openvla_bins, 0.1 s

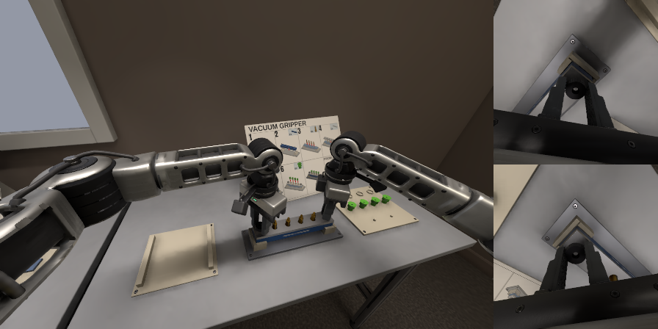R 234 139 483, 1 86 50, -35 47 -81, 25. L 36 163 439, 0 86 50, -66 -37 65, 27. Base. Camera 435, 0 -87 -50

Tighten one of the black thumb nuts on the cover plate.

128 128 128 127 130 129 92 128 128 128 128 130 129 92 128 128 128
